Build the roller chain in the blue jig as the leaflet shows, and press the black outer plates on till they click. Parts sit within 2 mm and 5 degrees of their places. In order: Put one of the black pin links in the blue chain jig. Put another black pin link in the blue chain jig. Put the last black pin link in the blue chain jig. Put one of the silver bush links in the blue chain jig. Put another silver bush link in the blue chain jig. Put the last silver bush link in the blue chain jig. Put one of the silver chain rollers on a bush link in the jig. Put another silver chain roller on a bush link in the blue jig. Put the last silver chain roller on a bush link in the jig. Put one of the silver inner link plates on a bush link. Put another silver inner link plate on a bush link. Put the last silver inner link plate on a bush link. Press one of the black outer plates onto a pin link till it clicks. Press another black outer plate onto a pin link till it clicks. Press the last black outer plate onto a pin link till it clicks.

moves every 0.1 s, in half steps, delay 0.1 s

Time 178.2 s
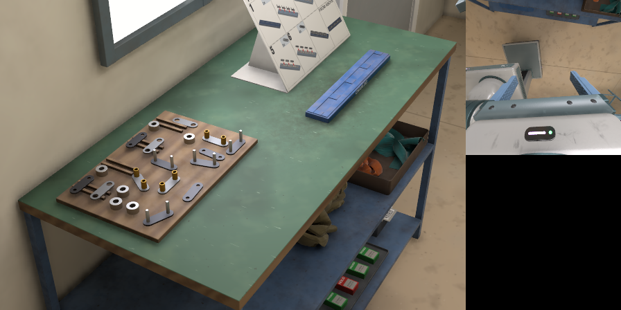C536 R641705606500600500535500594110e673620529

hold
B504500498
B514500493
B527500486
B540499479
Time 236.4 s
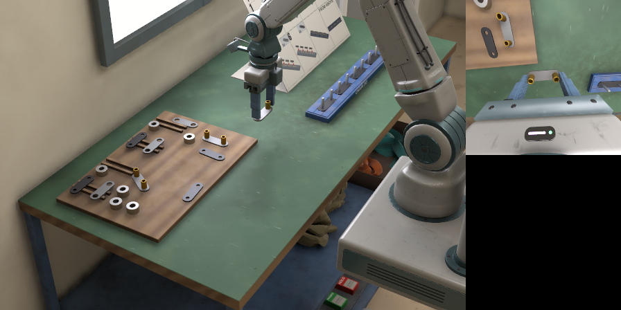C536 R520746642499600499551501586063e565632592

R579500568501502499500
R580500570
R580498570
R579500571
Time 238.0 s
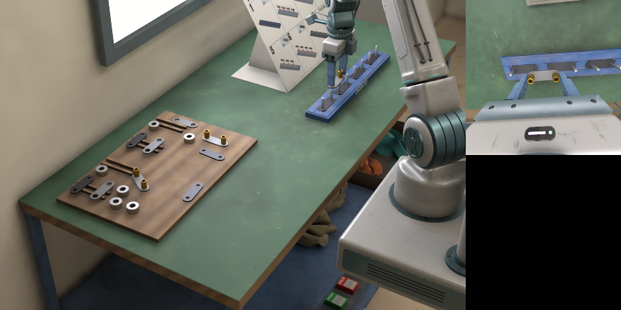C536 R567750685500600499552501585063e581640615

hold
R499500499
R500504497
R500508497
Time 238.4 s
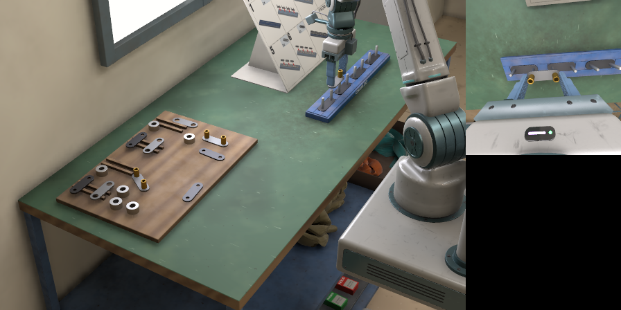C536 R566750685499600500552501585063e581639615

R500508497
R499506499
R499506499
R500506500
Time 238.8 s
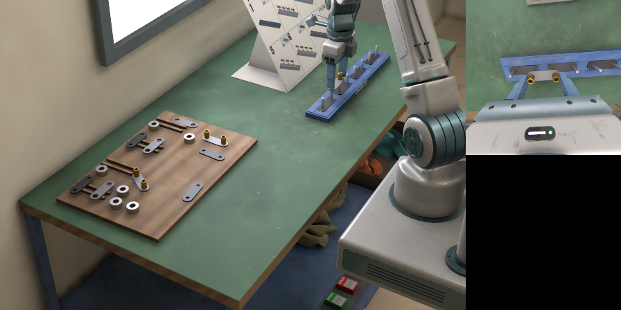C536 R566752684499600500552501585063e581640616

R500506500
R500506500
R500508500
R500510500
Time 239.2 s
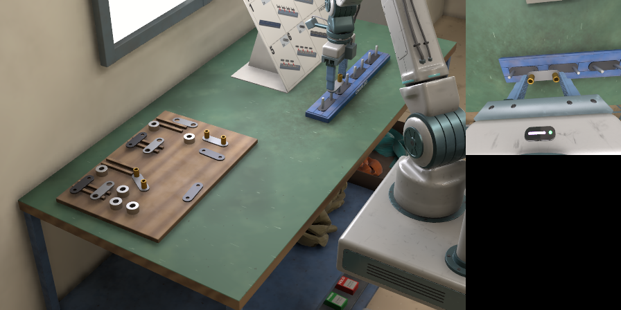C536 R566754684499600500552501585063e581641616

R500510500e490506504
R500510500
R500510500
R501512499
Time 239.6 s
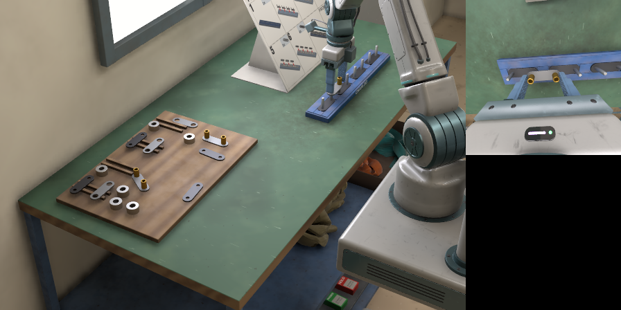C536 R566756684499600500552501585063e579641617

R500512500
R500510500
R500510500
R500512500
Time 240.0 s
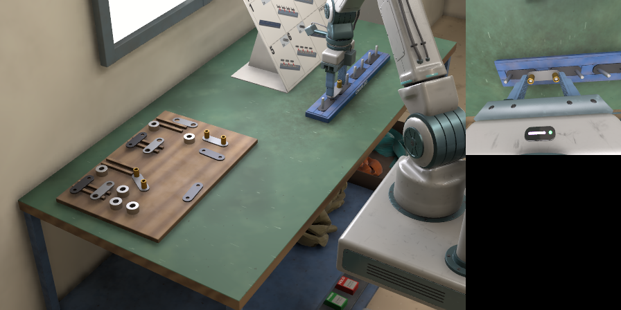C536 R566758684499600500552501585063e579643618

R500512500
R500508500
R500506500
hold
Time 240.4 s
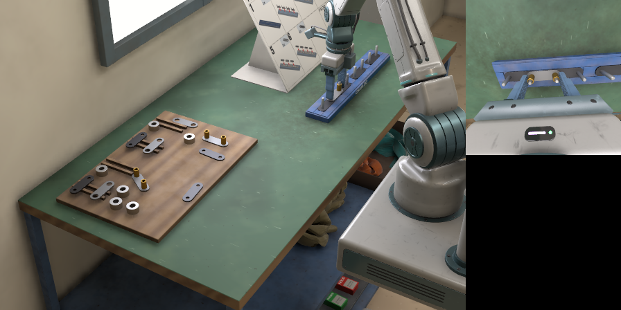C536 R566761684499600500552501585063e579644619

hold
R500502500499500499514
R500502500500500500511
R500500500500500500500
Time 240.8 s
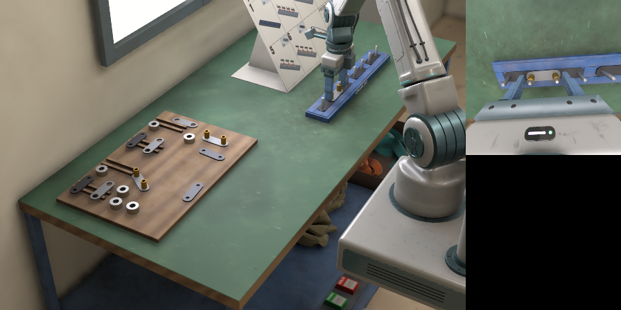C536 R566761684499600499552501585076e579644620

hold
R500496500
R500490500
R500476500
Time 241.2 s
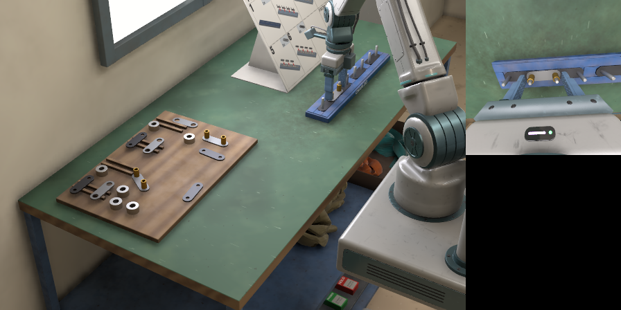C536 R566760684499600499552501585074e579644619

R500456500
R499446499
R493456493500496500500
R481474485500492500505
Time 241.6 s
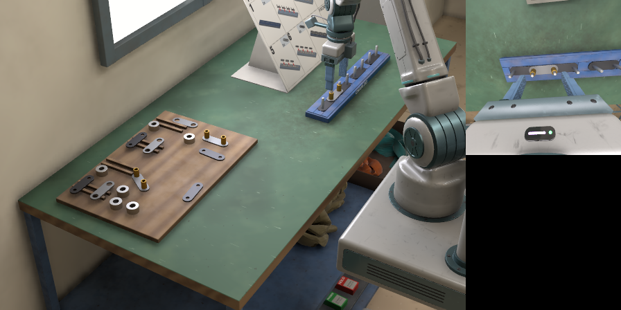C536 R566751684499600500552501585074e580640616

R458490471500488500500
R437498455500484500497
R422500442500480500500
R412500434500480500500
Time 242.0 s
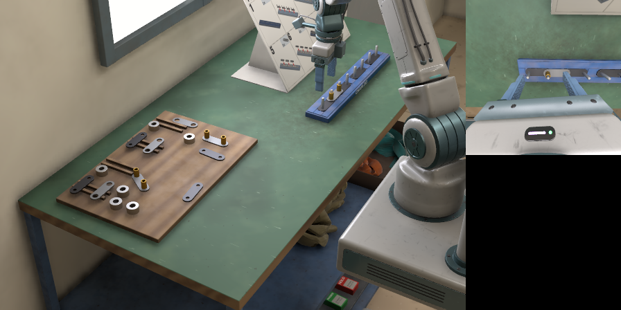C536 R554749675499600500541501591076e576637609

R408500433500480500500
R408500433500480500500
R408500433497480500500
R410500431497482500500
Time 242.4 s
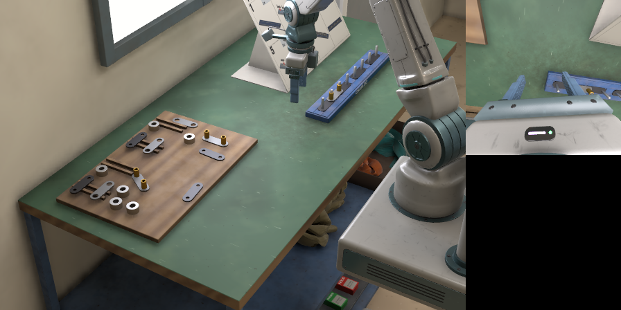C536 R537749662499600500529500596076e572635604

R408500433500482500500
R408500433500480500500
R410500434500480500500
R411500433500480500500
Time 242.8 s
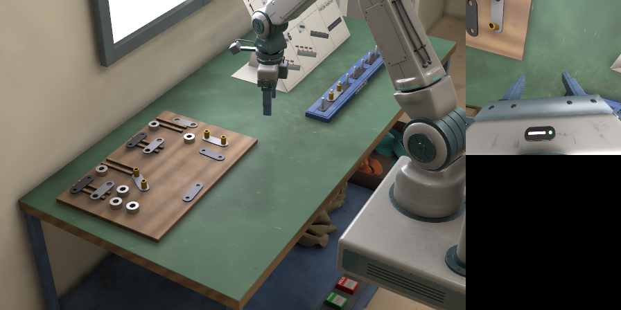C536 R515749646500600499513501599076e563635597

R410500431500480500500
R408500433499482501500
R407500434499482501500
R410502434500480500500
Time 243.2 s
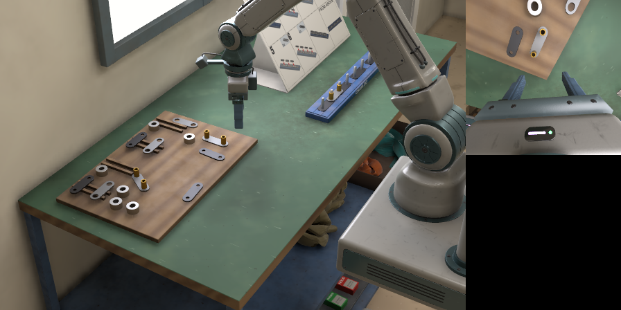C536 R498749633500600499501501600076e557637593

R408500433500480500500
R410500431500480500500
R410500431501480501500
R410502431501480501500
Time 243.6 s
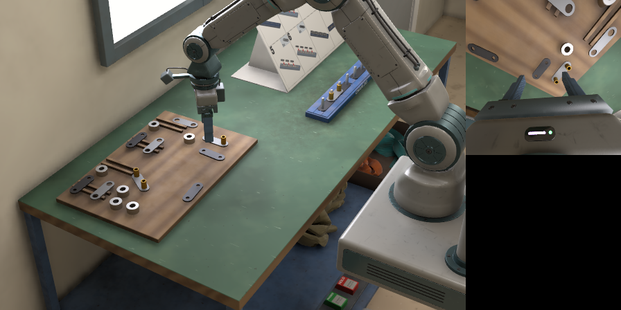C536 R476749616500600499485501599076e544643588

R408500433500482500500
R408502433499482501500
R408508433499480501500
R412516434500480500500
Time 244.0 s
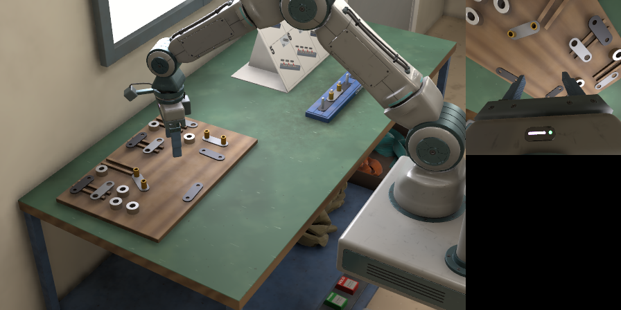C536 R459750604500600499473501596076e536649585

R421530440500480500500
R436536450500482500500
R460530469501486501500
R479518484501492501500
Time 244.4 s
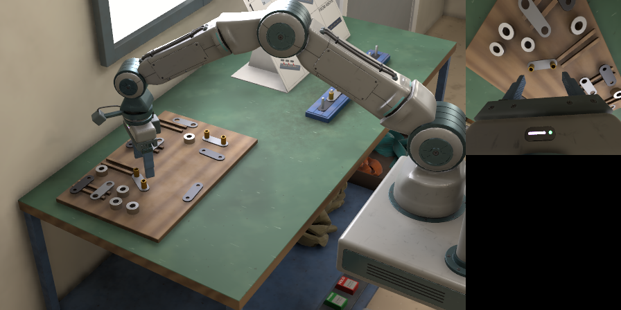C536 R444756592501600499459501591076e523664580

R492506494
hold
hold
R501506501499498501500
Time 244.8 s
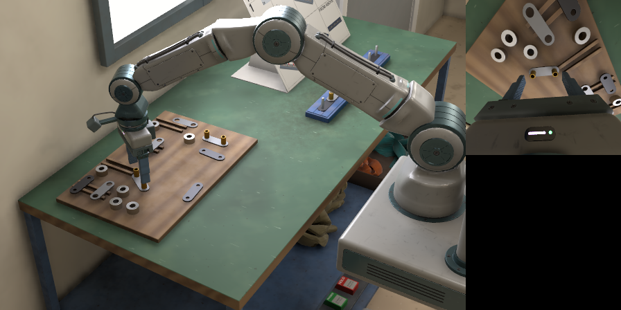C536 R442757591501600499458501591076e523665579

R501512501
R501518501
R500518500
R500516500
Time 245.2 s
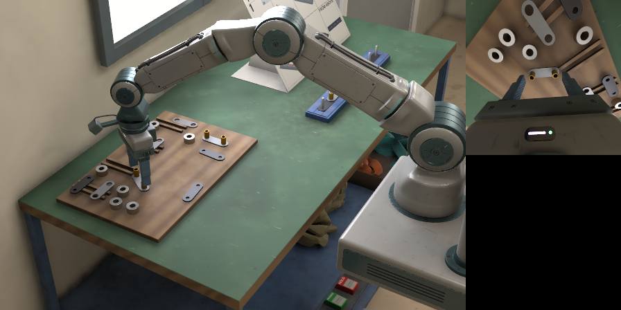C536 R443760591500600499457501590076e522666580

R499512501
R500506500
R500504500
hold
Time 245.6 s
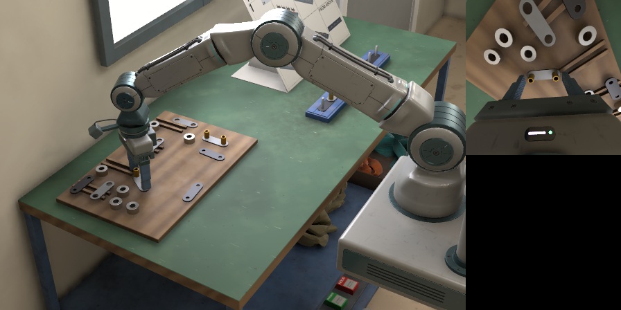C536 R442762591500600499457501590076e522667580

hold
R500498500499500501476
hold
hold
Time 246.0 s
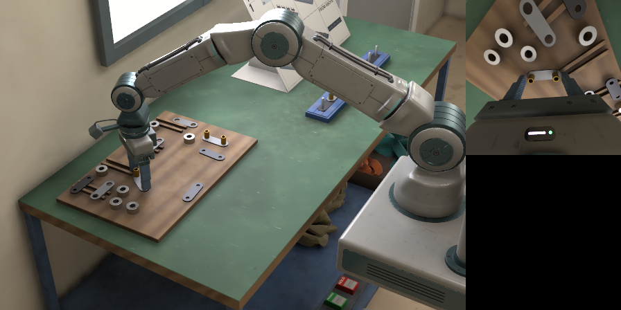C536 R442762591500600498457502590063e522667580

R500500500
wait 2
R500494500
R501484501
R507462504500502500500
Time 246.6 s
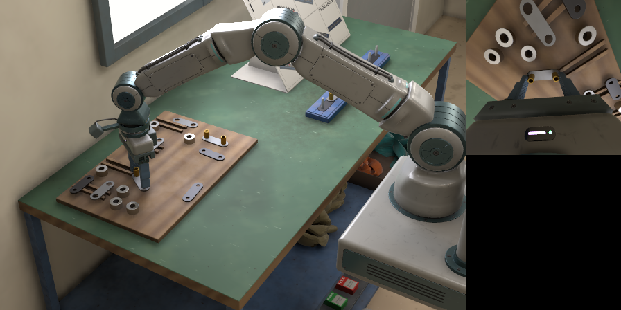C536 R442762591500600498457502590063e522667580

R515446513500506500500
R535438531500510500500
R557440548500516500500
R575454561500518500500
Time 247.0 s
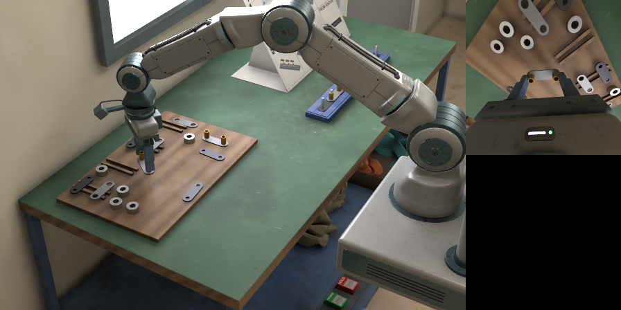C536 R449749597499600498463501593063e529656582

R585474569500518500500
R587490571499518499500
R589496573499518499500
R589498573501518499500
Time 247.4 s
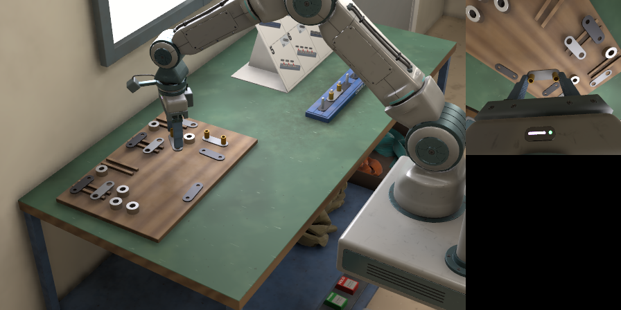C536 R467746612499600498476502597063e541646587

R589498573501518499500
R587498571500518500500e543474517
R589500573500518500500e541478517
R587500571500516500500
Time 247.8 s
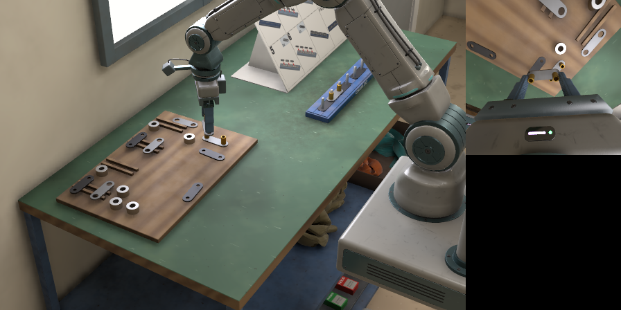C536 R484746626499600499488501599063e549641590

R587498571500516500500
R589498573499518499500
R589498573500518500500
R587500571500518500500
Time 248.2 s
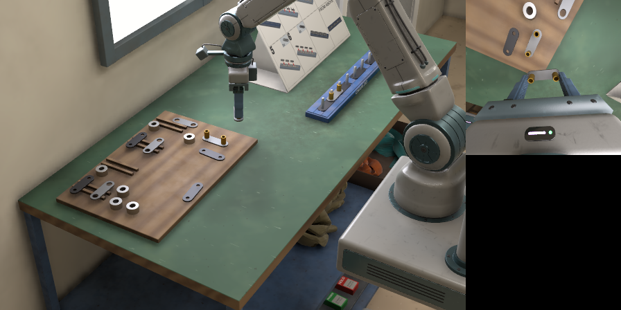C536 R502745641499600499500501600063e558637595

R587500571501518499500
R587500571501518499500
R587498571500518500500
R587498571500518500500
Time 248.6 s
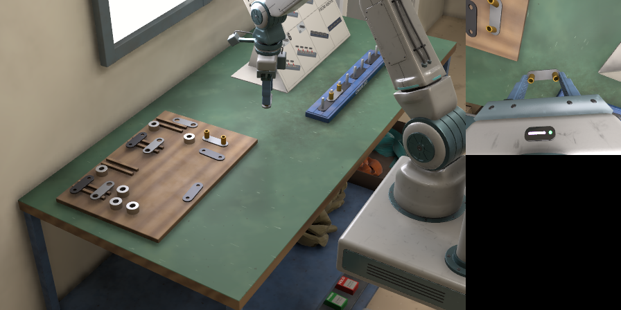C536 R521746657499600499514501599063e565636600

R587500571500518500500
R587500571500516500500
R589498570500518500500
R587498571501518499500
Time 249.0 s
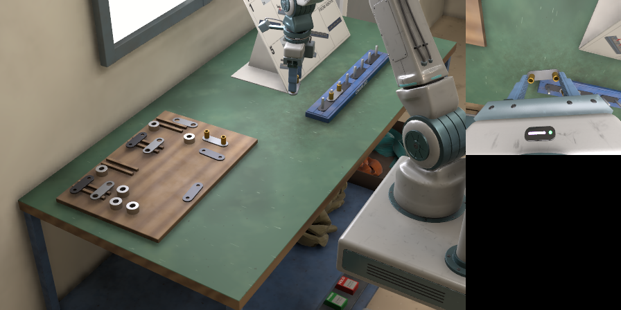C536 R540746672498600499526501597063e572637607

R587500571501518499500
R587500571500518500500
R587500571500516500500
R586502573500516500500
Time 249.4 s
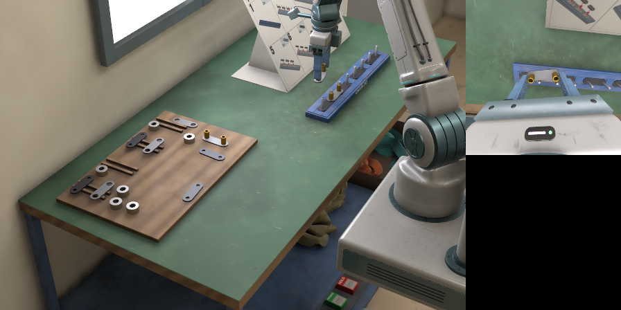C536 R558746688498600499539501592063e578640615

R586508570501518499500
R579514563501518499500
R565518554501516499500
R543516536500512500500
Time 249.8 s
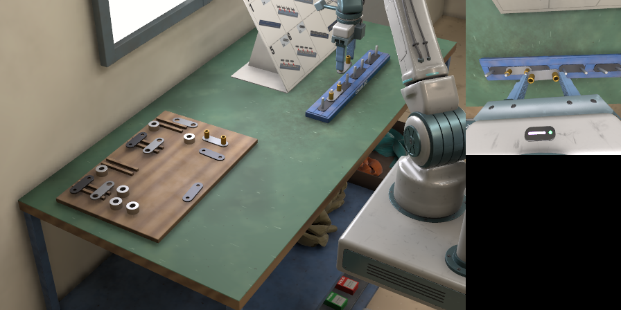C536 R576748702499600500550501586063e584646624

R524510519500508500500
hold
R501500501503502500500
hold
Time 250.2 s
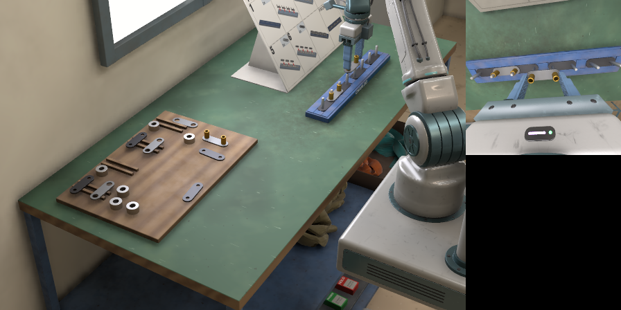C536 R580750706499600500554501584063e586650628

hold
hold
R500502500
R500506500497500500500
R500508500
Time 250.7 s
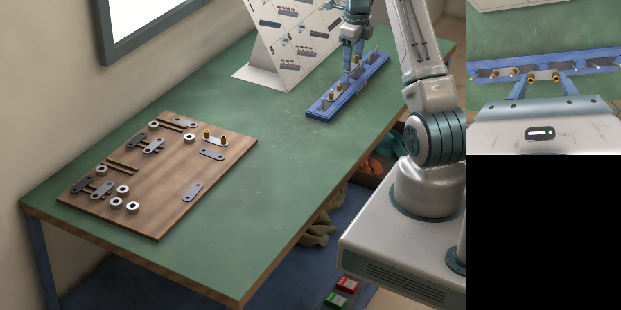C536 R580750706498600500555501584063e586650628

R499508501
R499506499
R499506499
R500504500
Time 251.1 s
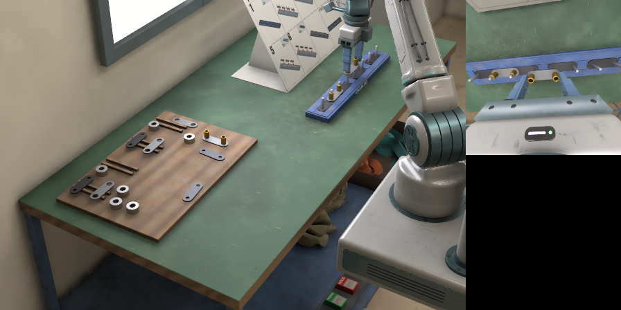C536 R580752706498600499555501584063e586651629

R500506500
R501508499
R501510499
R500510500
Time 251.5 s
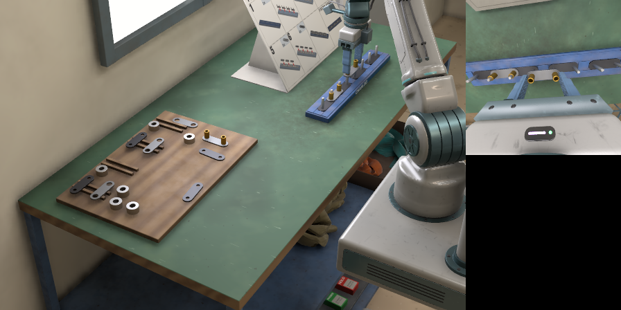C536 R580754706498600499555501584063e586652630

R500510500
R500510500
R500510500
R500512500
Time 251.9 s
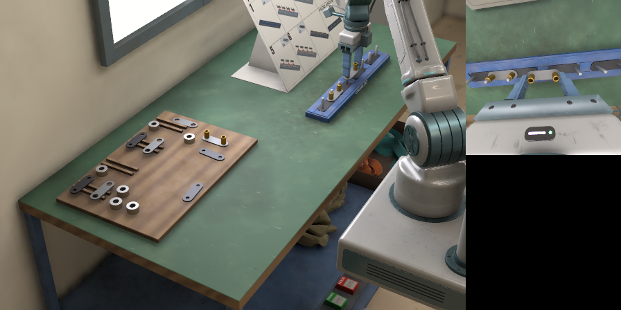C536 R580756706498600499555501584063e586653630

R500512500
R500510500
R500510500
R500510500
